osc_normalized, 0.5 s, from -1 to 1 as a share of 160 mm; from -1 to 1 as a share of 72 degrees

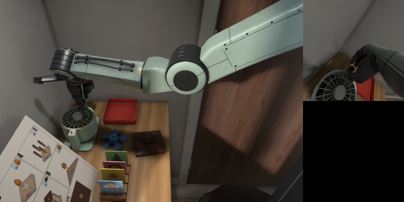R 765 -244 865, 0 0 -100, 13 -99 0, 32, tips 19 30 149, 31 82 150, 8 82 150, -13 48 80. Base. Camera 468 411 1426, 3 -76 -65, -100 -4 0

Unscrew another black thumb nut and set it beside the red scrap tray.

[0.000, 0.005, -0.026, 0.000, 0.000, 0.000, 0.52, 0.000, 0.022, -0.001, 0.000, -0.017, -0.003, 0.000, -0.024, 0.000, 0.000, 0.000, 0.000, 0.000, 0.000, 0.000]
